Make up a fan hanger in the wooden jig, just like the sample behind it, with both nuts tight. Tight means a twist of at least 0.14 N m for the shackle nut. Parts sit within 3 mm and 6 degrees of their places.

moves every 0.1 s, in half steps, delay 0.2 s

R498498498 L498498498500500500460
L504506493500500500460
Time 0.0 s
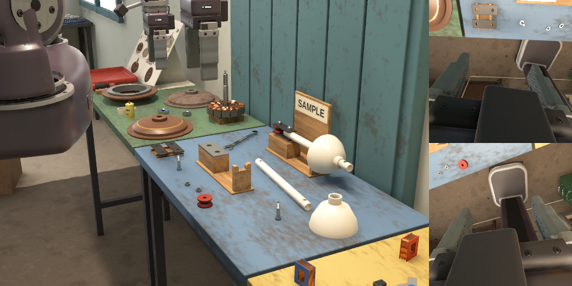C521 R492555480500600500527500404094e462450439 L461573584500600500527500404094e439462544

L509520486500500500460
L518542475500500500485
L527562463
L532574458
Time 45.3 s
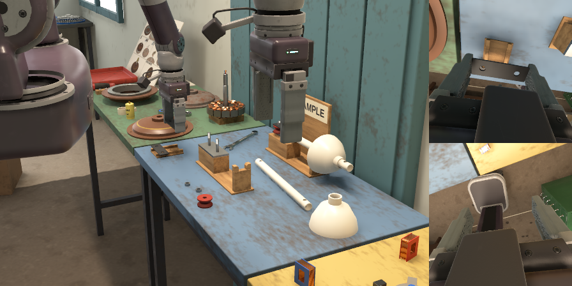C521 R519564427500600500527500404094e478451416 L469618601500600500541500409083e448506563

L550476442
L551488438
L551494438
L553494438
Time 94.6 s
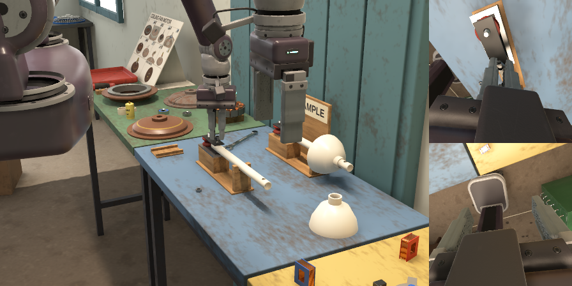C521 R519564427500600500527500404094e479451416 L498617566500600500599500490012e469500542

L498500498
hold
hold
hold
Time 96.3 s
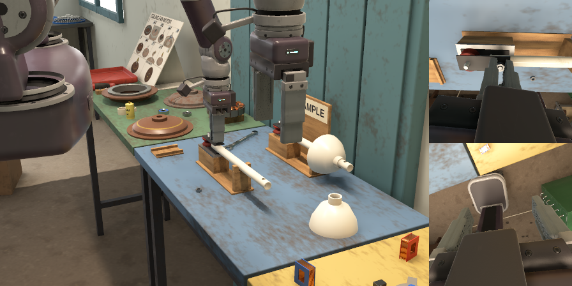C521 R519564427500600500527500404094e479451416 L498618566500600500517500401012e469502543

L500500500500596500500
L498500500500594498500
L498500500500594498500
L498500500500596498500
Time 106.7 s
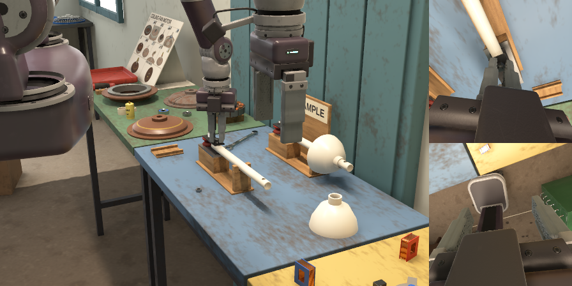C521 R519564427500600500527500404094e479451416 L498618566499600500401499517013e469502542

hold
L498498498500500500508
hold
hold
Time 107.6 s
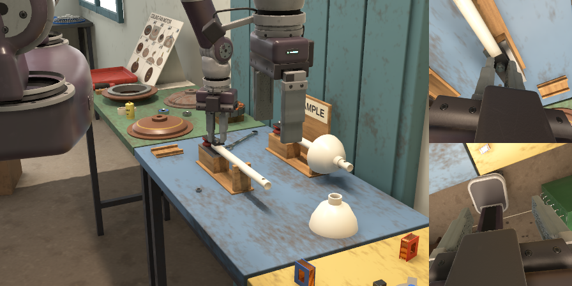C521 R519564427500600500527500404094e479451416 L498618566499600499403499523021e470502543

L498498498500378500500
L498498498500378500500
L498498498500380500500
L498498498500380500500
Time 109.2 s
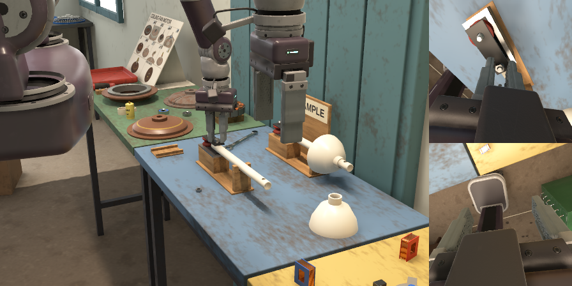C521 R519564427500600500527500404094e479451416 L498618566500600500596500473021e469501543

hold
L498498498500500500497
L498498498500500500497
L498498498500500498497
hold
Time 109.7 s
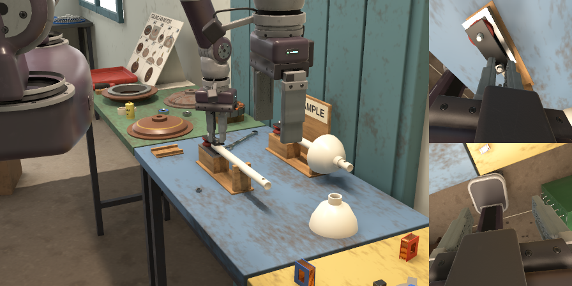C521 R519564427500600500527500404094e479451416 L498618566501600500596500472018e469501543

L498498500500500500497
hold
L498498498500500500497
hold
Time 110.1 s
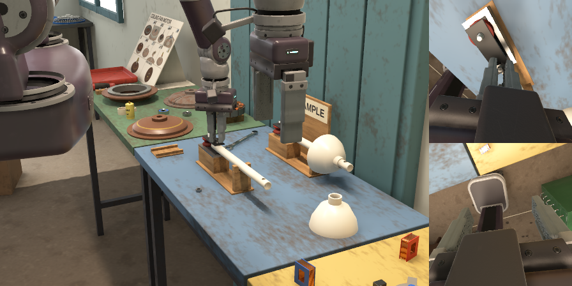C521 R519564427500600500527500404094e479451416 L498618566501600500596499472013e469501543

L498498498500500500497
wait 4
L498498500500512500500
L498498500500542500500
L498498498500570500500
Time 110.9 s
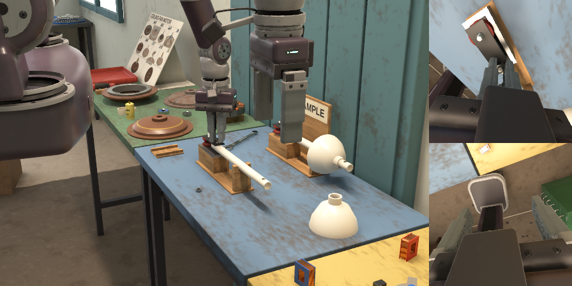C521 R519564427500600500527500404094e479451416 L498618566501600500596499472013e469501543

L498498498500582500500
L498498500500582500500
L498498500500580500500
L498498500500580500500
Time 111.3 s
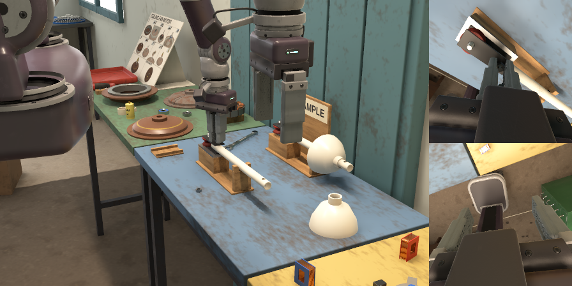C521 R519564427500600500527500404094e479451416 L498618566501600500576499435013e469501543

L498498498500580500500
L498498498500582500500
L498498498502582500500
L498498500502582498500
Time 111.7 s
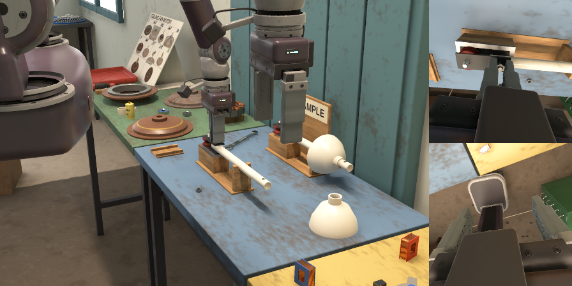C521 R519564427500600500527500404094e479451416 L498618566501600499526499404013e469502543

L498498500500580500500
L498498500500580500500
L498498498500580500500
L498498498500580500500
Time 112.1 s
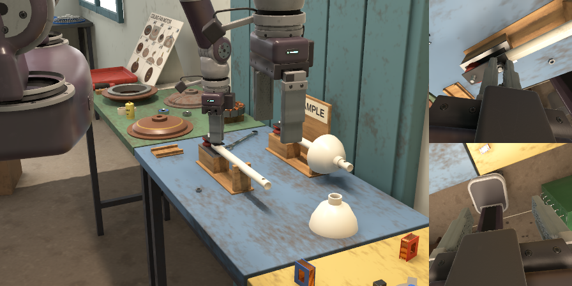C521 R519564427500600500527500404094e479451416 L498618566500600499467499406013e469502543

L498498500500582500500
L498498500500582498500
L498498500500582498500
L500498498502580500500
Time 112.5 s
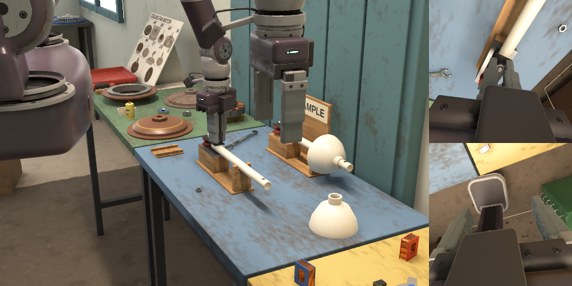C521 R519564427500600500527500404094e479451416 L498618566499600499420499440013e469502543

L500498498502580500500
L500498500500582500500
L498498500500568500500
L498498500500538498500
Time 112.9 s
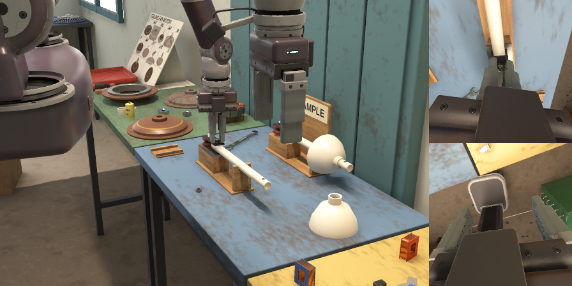C521 R519564427500600500527500404094e479451416 L498618566499600500400499496013e470502542

hold
hold
L498498500500500500508
hold
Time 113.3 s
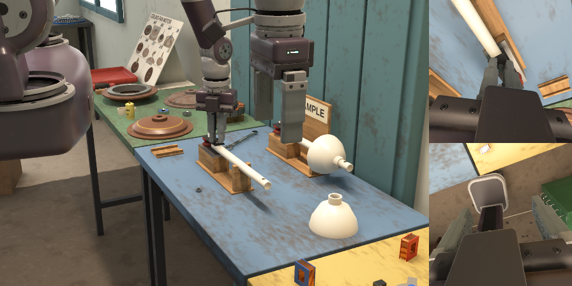C521 R519564427500600500527500404094e479451416 L498618566499600500404499528013e469502543

L498498498
hold
hold
L498498498500496500500
L498498498500460500500
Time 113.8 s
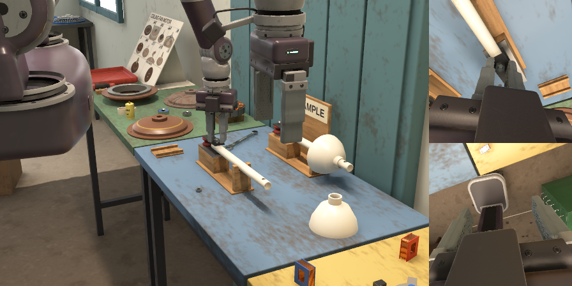C521 R519564427500600500527500404094e479451416 L498618566499600500404499528021e469502543

L498498500500412500500
L498498500500386500500
L498498498500378500500
L498498498500378500500
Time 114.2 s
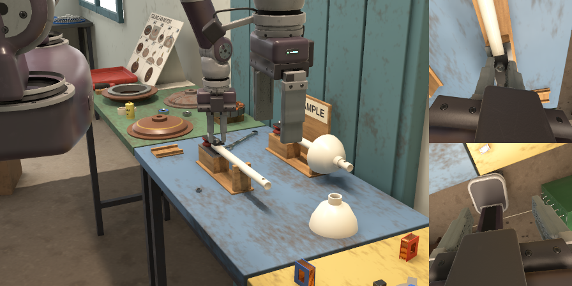C521 R519564427500600500527500404094e479451416 L498618566499600499401499487021e469502543

L498498498500378500500
L498498498500380500500
L498498498500376500500
L498498498500376500500
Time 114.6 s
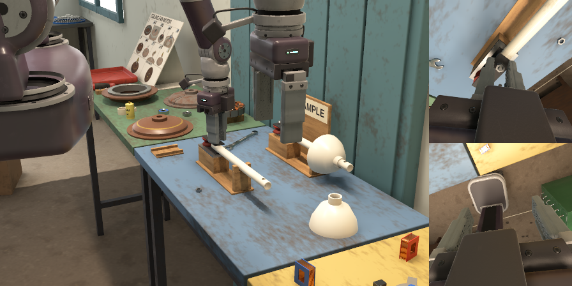C521 R519564427500600500527500404094e479451416 L498619566500600499448499415021e469502543

L498498498500378500500
L498498498500378500500
L498498500500378500500
L498496500500378500500
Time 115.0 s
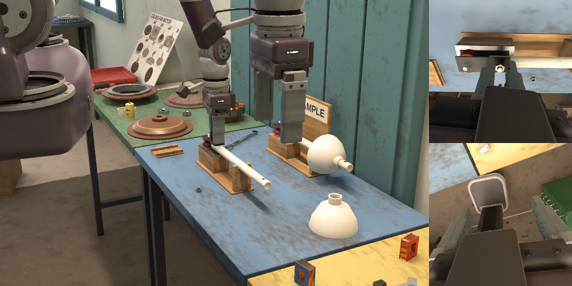C521 R519564427500600500527500404094e479451416 L498619566501600500535500406021e469502543

L498498500500384500500
L498498498500418500500
L498498498500464500500
hold
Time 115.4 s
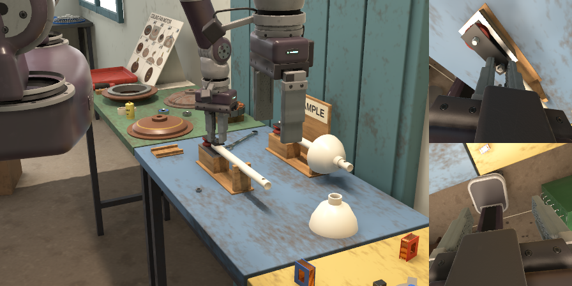C521 R519564427500600500527500404094e479451416 L498619566500600501594500465021e469502543

hold
hold
L498498500500500498497
L498498500500500498497
L498498498500500500497
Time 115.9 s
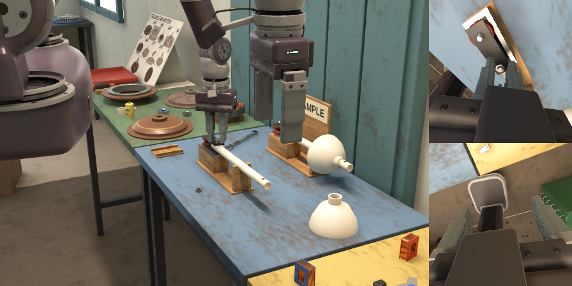C521 R519564427500600500527500404094e479451416 L498619566500600501596500472021e469502543

hold
L500498498500500500497
hold
L498498500500500500497
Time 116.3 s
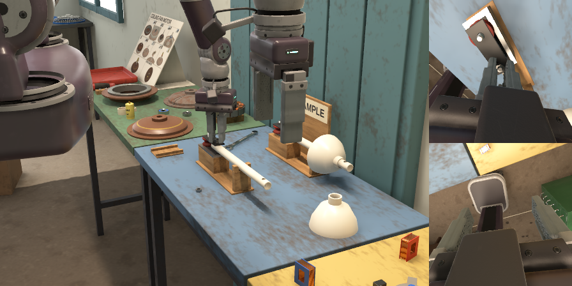C521 R519564427500600500527500404094e479451416 L498619566501600500596500472013e469502543

hold
hold
hold
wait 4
L498498498500512500500
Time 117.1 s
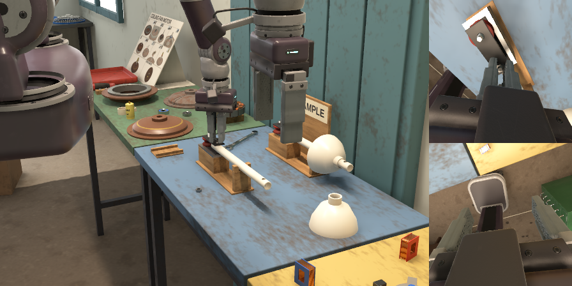C521 R519564427500600500527500404094e479451416 L498619566501600500596500472013e469502543

L498498498500544500500
L498498498500570500500
L498498498500580500500
L498498498500582500500
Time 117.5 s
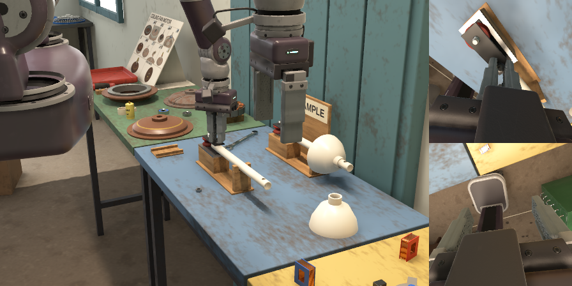C521 R519564427500600500527500404094e479451416 L498619566501600500588499453013e469502543

L498498498500582500500
L498498498500580500500
L498498500500580500500
L498498498500582500500
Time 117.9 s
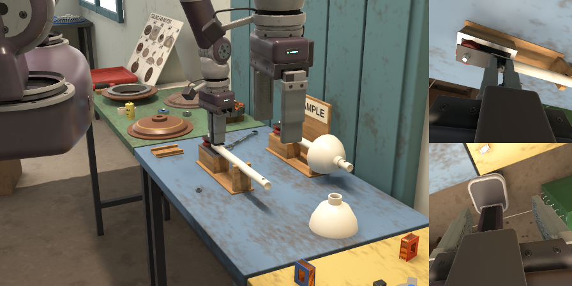C521 R519564427500600500527500404094e479451416 L498619566501600500553499415013e469502543

L498498498500582498500
L498498498500580498500
L498498498500580500500
L498498498502582500500
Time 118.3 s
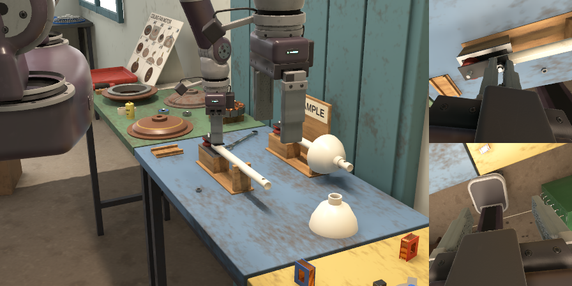C521 R519564427500600500527500404094e479451416 L498619566501600499488499401013e469502543

L498498498502580500500
L498498500500582500500
L498498500500580500500
L498498500500580500500
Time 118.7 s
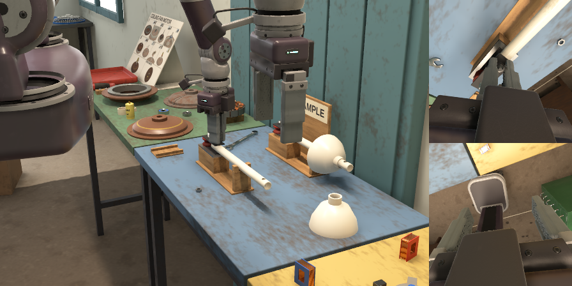C521 R519564427500600500527500404094e479451416 L498619566500600499434500424013e469502543

L498498498500580500500
L498498498500580500500
L498498500500582500500
L498498500500582498500
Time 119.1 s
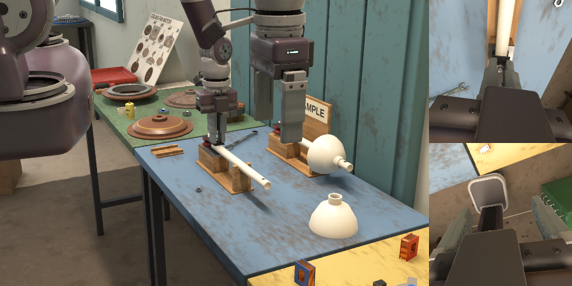C521 R519564427500600500527500404094e479451416 L498619566499600499403499474013e469502543

L498498498500568498500
L498498498500538500500
hold
hold
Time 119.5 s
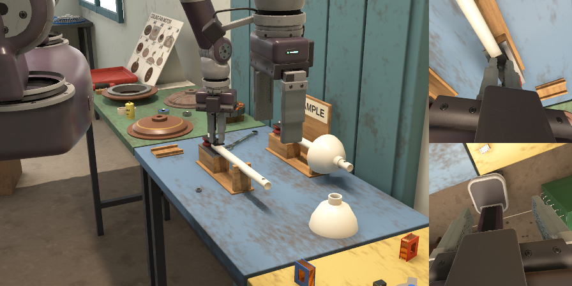C521 R519564427500600500527500404094e479451416 L498619566499600499404500526013e469502543

L498498498500500500508
hold
hold
hold
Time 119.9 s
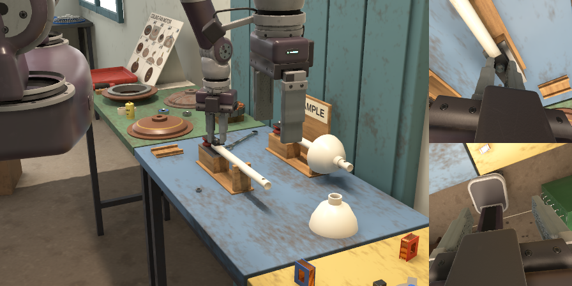C521 R519564427500600500527500404094e479451416 L498619566499600499404499529021e469502543

L498498500500482500500
L498498500500436500500
L498498500500396500500
L498496498500380500500
L498496498500378500500
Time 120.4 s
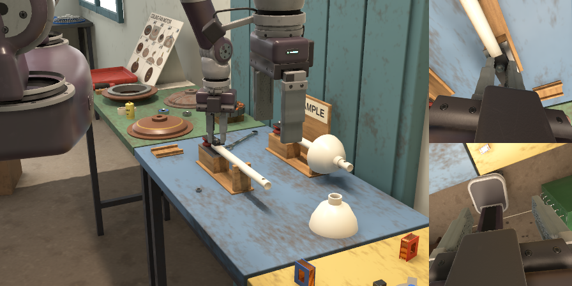C521 R519564427500600500527500404094e479451416 L498619566499600499400499509021e469502543

L500498498502378500500
L500500498500378500500
L498498498500378500500
L496498499500378500500
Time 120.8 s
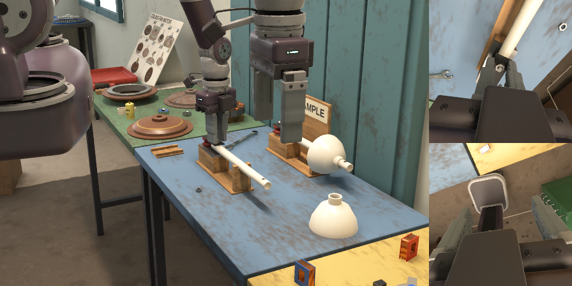C521 R519564427500600500527500404094e479451416 L498619566500600499430499428021e469502543

L498498500500378500500
L498498498500378500500
L498498498500378500500
L498498498500378500500
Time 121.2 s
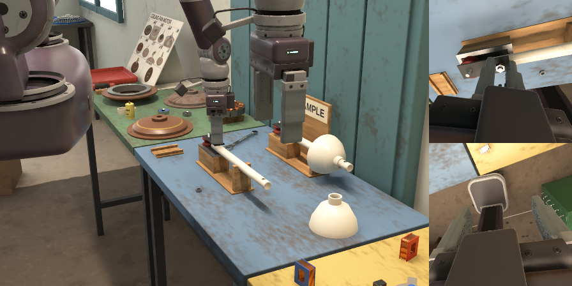C521 R519564427500600500527500404094e479451416 L498619566501600500513500401021e469502543

L498498500500378500500
L498498500500396498500
L498498498500440498500
hold
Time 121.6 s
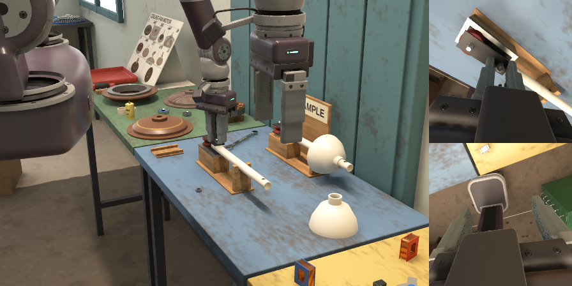C521 R519564427500600500527500404094e479451416 L498619566501600501585500448021e469502543

hold
L498496500
hold
hold
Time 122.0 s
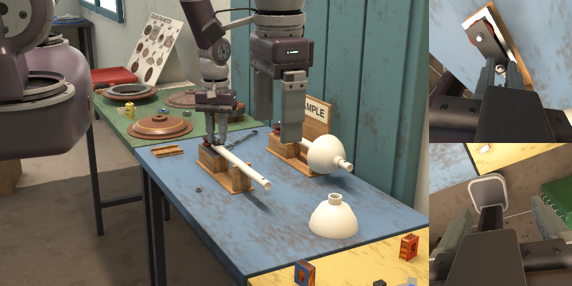C521 R519564427500600500527500404094e479451416 L498619566501600501596499472021e469502542

L498498498500500500497
L500498498500500500497
hold
L498498500500500500497
hold
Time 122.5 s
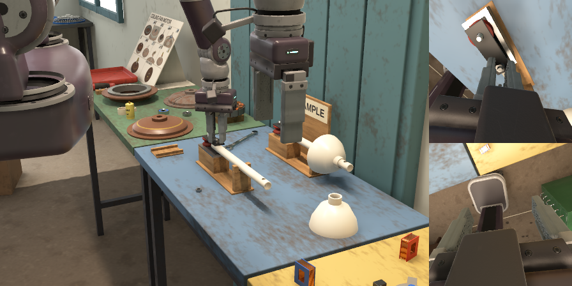C521 R519564427500600500527500404094e479451416 L498619566501600501596499471018e469501542

L498498500500500500497
L498498498
L498498498500500500497
hold
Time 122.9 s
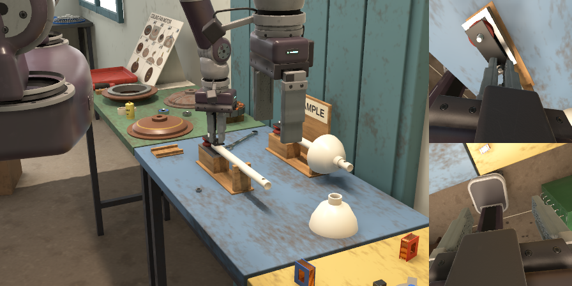C521 R519564427500600500527500404094e479451416 L498619566501600501596499472013e469502543

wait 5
L498498498500512500500
L498498498500544500500
L498498498500570500500
L498498498500578500500
L498498498500582500500
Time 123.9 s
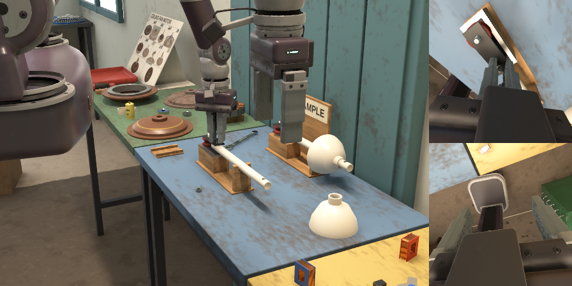C521 R519564427500600500527500404094e479451416 L498619566501600501591499458013e469502543

L498498498500582500500
L498498498500582500500
L498498498500580500500
L498498498500580500500
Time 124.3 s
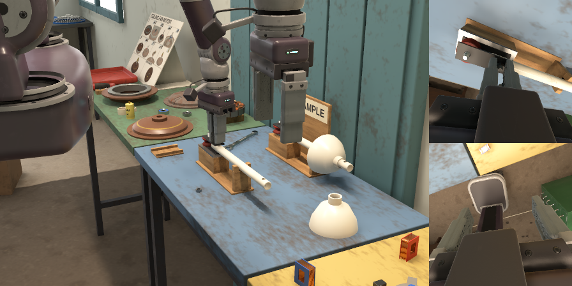C521 R519564427500600500527500404094e479451416 L498619566501600500552499415013e469502543

L498498498500582500500
L498498498500582500500
L498498498500580500500
L498498498500580500500
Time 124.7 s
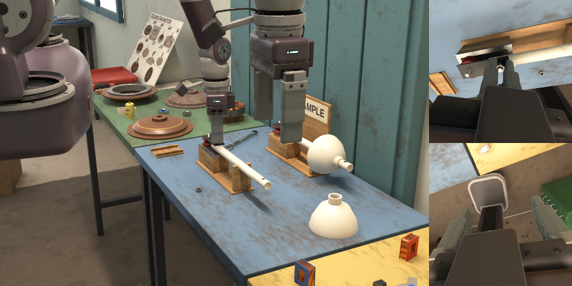C521 R519564427500600500527500404094e479451416 L498619566501600499495499400013e469502543

L498498498500580498500
L498498498500582498500
L498498498500582500500
L498498498502580500500
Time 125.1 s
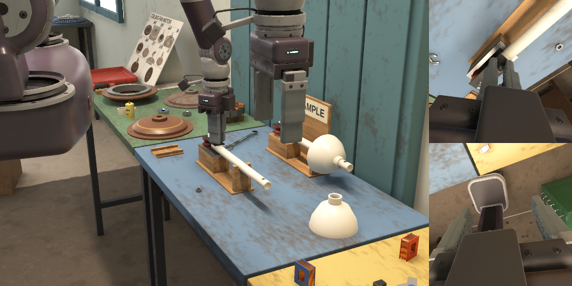C521 R519564427500600500527500404094e479451416 L498619566500600499440499420013e469502543

L498498498502580500500
L498498498500580500500
L498498500500580500500
L498498500500580500500
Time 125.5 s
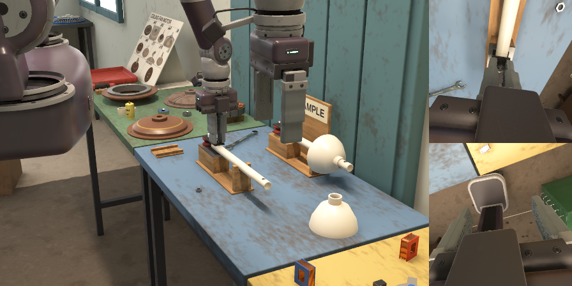C521 R519564427500600500527500404094e479451416 L498619566499600499405499468013e469502542

L498498500500568500500
L498498500500538498500
hold
hold
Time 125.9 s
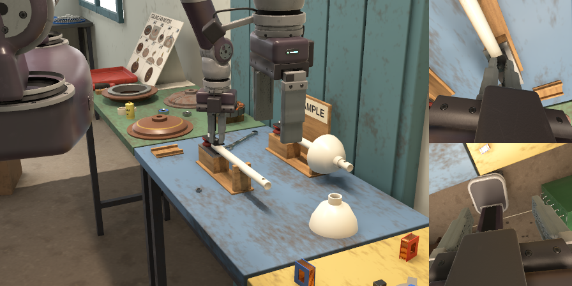C521 R519564427500600500527500404094e479451416 L498619566499600499403499523013e470502542

L498498500500500500508
hold
L498498498
hold
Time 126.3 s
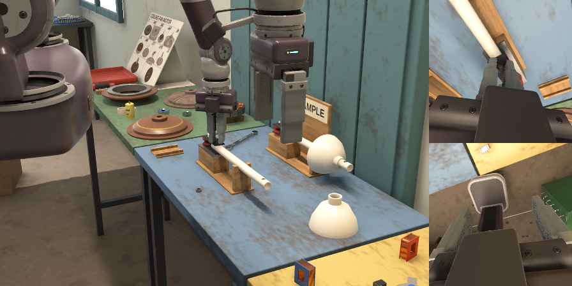C521 R519564427500600500527500404094e479451416 L498619566499600499404499529021e469502543

hold
L498498498500496500500
L498498500500460500500
L498498500500412500500
L498498500500386500500
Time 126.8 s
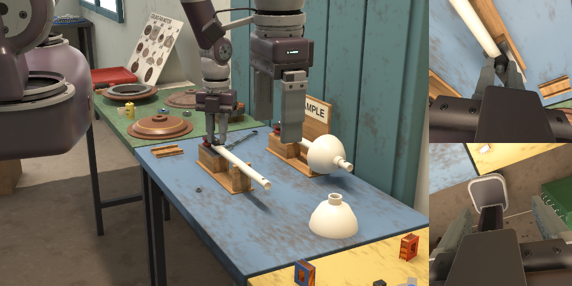C521 R519564427500600500527500404094e479451416 L498619566499600499404499528021e469502543

L498498498500380500500
L500498498500378500500
L500498498500378500500
L498498498500378500500
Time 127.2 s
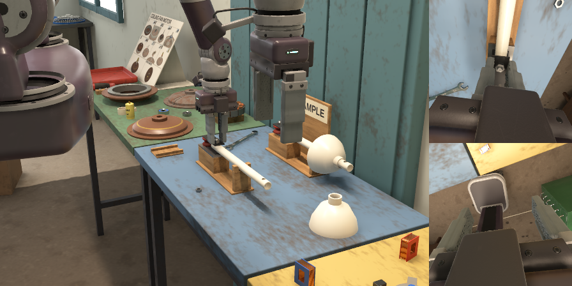C521 R519564427500600500527500404094e479451416 L498619566500600499410499455021e469502543

L498498498500378500500
L498498500500380500500
L498496500500378500500
L498496498500378500500
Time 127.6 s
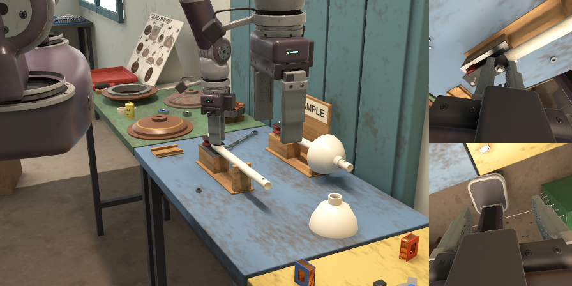C521 R519564427500600500527500404094e479451416 L498619566501600499479499402021e469502543

L498498498500380500500
L498498498500378500500
L498498498500382500500
L498498500500416500500
